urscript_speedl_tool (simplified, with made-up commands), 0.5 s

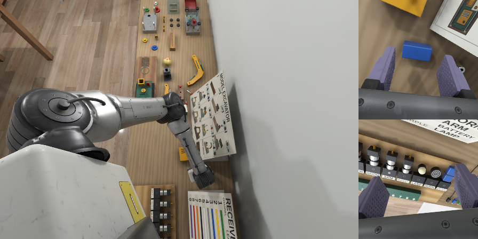R 30 726 -314, -1 100 -2, 50 -1 -86, 94. L 87 879 59, -8 96 26, 95 0 30, 61. Base. Head 61 69. Camera 937, 0 93 36, 100 0 0

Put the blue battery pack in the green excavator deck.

right: speedl(in_tool([0.000, 0.000, 0.000, 0.00, 0.00, 0.00]), a=5)
right: rq_move(0)
left: speedl(in_tool([-0.020, -0.002, 0.062, 0.00, 0.00, 0.00]), a=5)
left: rq_move(90)
set_base([0.000, 0.000, 0.000])
set_head([0.00, 0.00])
